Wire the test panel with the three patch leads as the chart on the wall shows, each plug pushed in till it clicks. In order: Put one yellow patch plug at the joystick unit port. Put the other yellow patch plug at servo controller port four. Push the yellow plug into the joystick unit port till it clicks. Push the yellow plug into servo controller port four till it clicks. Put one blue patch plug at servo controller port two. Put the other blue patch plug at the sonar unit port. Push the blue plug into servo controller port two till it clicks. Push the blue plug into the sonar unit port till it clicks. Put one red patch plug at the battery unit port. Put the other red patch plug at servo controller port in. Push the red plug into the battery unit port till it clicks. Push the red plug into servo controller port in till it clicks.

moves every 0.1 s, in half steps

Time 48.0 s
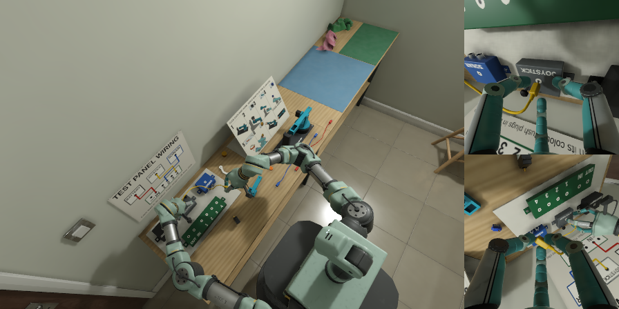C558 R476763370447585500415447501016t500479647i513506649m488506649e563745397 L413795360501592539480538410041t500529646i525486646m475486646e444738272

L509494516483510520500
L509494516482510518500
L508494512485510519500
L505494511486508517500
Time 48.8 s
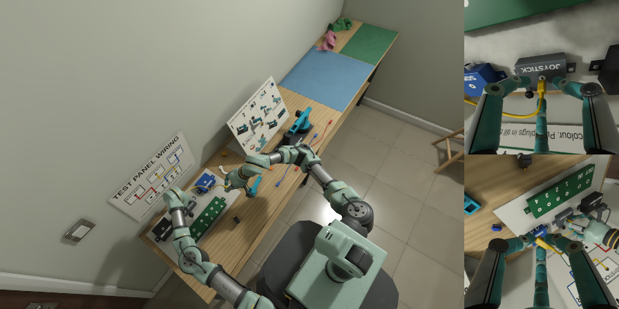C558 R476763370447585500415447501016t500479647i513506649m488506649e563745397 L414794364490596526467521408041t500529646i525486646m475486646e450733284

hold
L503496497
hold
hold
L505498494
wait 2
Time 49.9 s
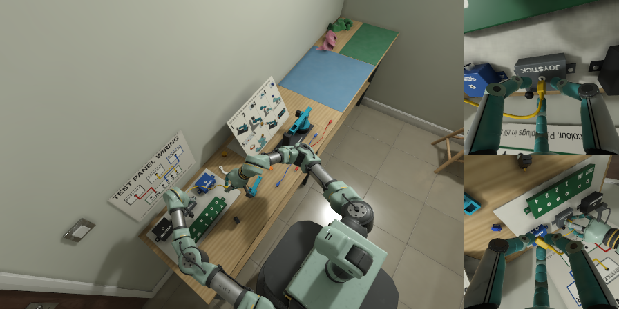C558 R476763370447585500415447501016t500479647i513506649m488506649e563745397 L414794363490596526467521408035t500525646i522487646m478487646e450733283

Lt500495500i496502500m504502500
Lt500496500i496502500m504502500
Lt500495500m504502500
Lt500495500i496502500m504502500
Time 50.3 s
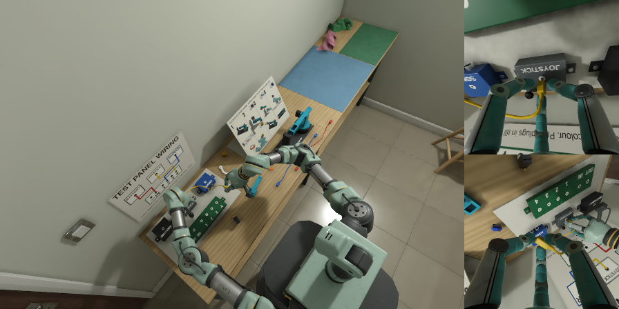C558 R476763370447585500415447501016t500479647i513506649m488506649e563745397 L414794363490596526467521408025t500519646i519489646m482490646e450733283

Lt500495500i496502500m504503500
Lt500495500i496502500m504503500
Lt500495500i496502500m504503500
Lt500495500i496502500m504502500
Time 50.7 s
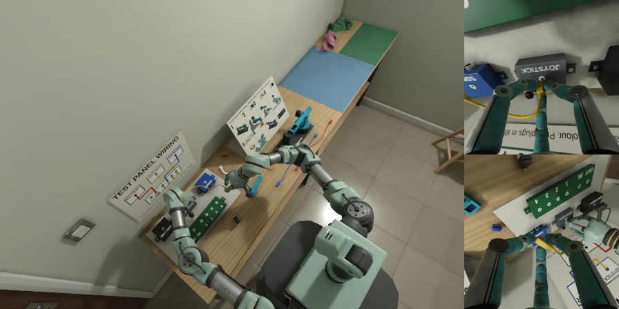C558 R476763370447585500415447501016t500479647i513506649m488506649e563745397 L414794363490596526467521408014t500513647i514491647m487493647e450733283

Lt500499500i499501500m504502500
Lt500496498i494504497m506503497
Lt500485492i481512488m519511488
Lt500476485i470518477m529517477
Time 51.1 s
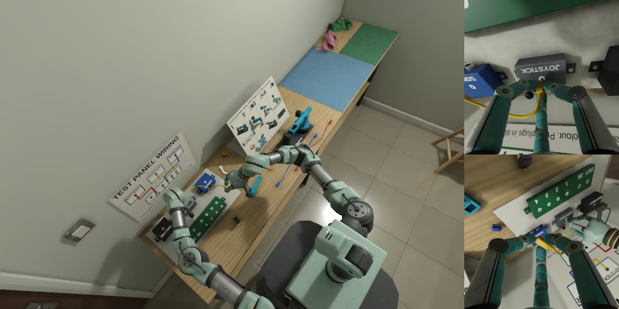C558 R476763370447585500415447501016t500479647i513506649m488506649e563745397 L414794363490596526467521408010t500511646i513492646m490494646e450733283

Li471517478m527515478
Lt500480487i474515481m524513482
Lt500482489i476514483m521511484
hold
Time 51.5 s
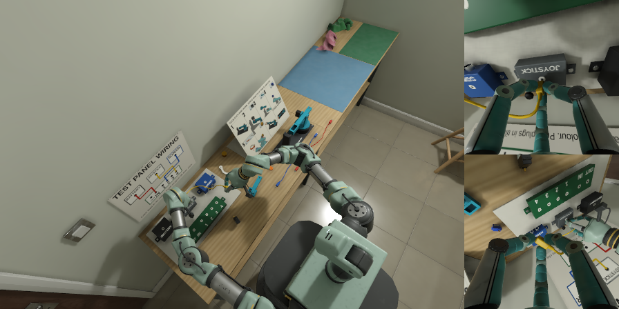C558 R476763370447585500415447501016t500479647i513506649m488506649e563745397 L414794363490596525467521408009t500511646i513492646m490495646e450733283

L501498498
L501500498
L501502498
L503504497t500480488i473516480m525513482
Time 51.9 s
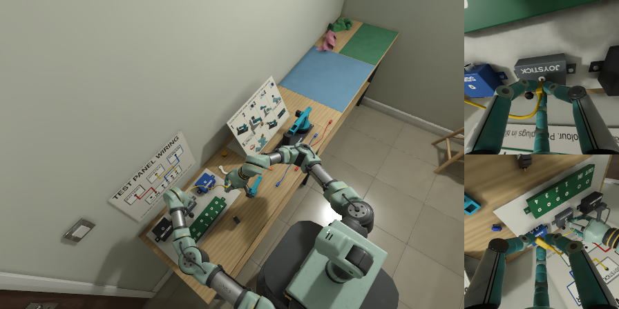C558 R476762370447585500415447501016t500479647i513506649m488506649e563745397 L414795363490596526467521408009t500511646i513492646m490495645e450733284

Lt500477485i470518476m528515478
L503506497t500475483i468519473m530516475
L501506498
L503506497
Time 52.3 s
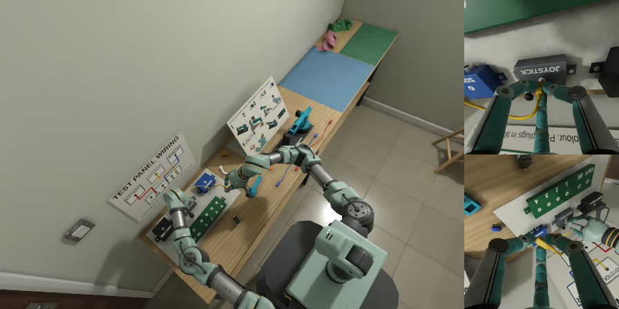C558 R476763370447585500415447501016t500479647i513506649m488506649e563745397 L414795363490596526467521408008t500510645i513492646m490495645e450734284

L503506497t500476484
L503508497
L503510497
L503512497
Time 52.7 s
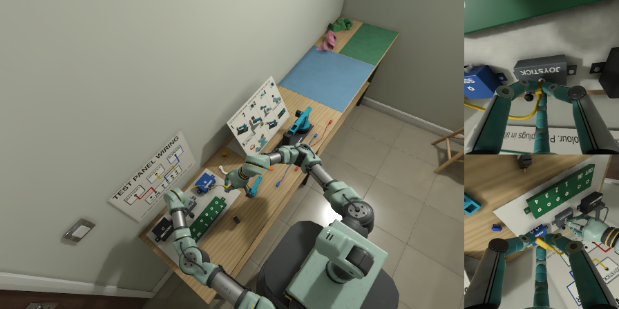C558 R476762370447585500415447501016t500479647i513506649m488506649e563745397 L415796363490596526467521408008t500510645i513492646m490495645e450734284

L503512497
L503512497i468520473m531515474
hold
hold
